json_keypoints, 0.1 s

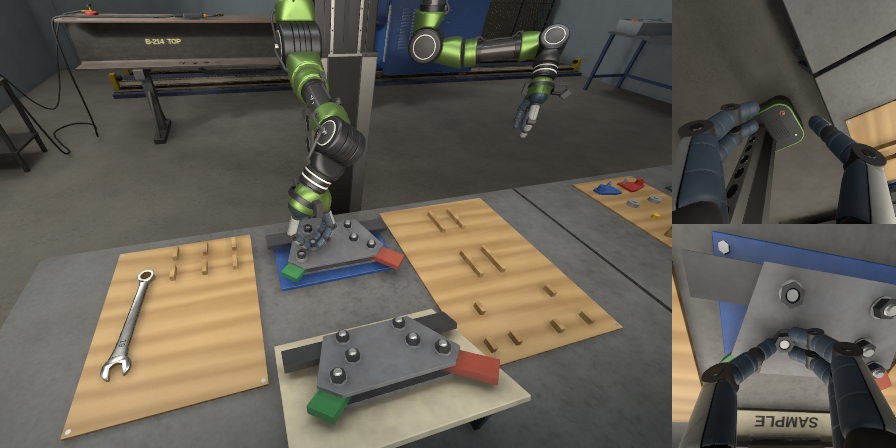R 571 -268 53, 0 5 -100, -23 97 5, 11, tips 0 -16 145, 12 13 146, -12 11 145. L 349 452 164, -1 0 -100, 83 -56 0, 55, tips 0 37 146, 12 -35 146, -12 -36 146. Base. Camera 1085 -386 537, -73 24 -63, 29 96 4
{"right": {"points": [570.8, -273.5, 173.4, 574.5, -282.8, 52.8, 567.5, -252.8, 54.2], "thumb": [0.0, -15.6, 144.5], "index": [11.5, 13.3, 146.1], "middle": [-11.5, 11.3, 144.7]}, "left": {"points": [350.2, 452.1, 284.0, 380.4, 430.8, 163.8, 318.5, 473.2, 164.2], "thumb": [0.0, 36.6, 145.7], "index": [11.5, -35.0, 146.2], "middle": [-11.5, -36.2, 146.4]}, "base": [0.0, 0.0, 0.000]}

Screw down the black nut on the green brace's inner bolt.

{"right": {"points": [568.2, -272.0, 173.4, 566.6, -277.8, 53.2, 574.7, -259.5, 53.8], "thumb": [0.0, 13.9, 127.4], "index": [11.5, -10.7, 134.1], "middle": [-11.5, -7.0, 135.2]}, "left": {"points": [350.1, 452.1, 284.0, 380.6, 430.7, 163.9, 318.3, 473.3, 164.1], "index": [11.5, -35.3, 146.2], "middle": [-11.5, -36.3, 146.4]}, "base": [-0.2, 0.1, 0.000]}
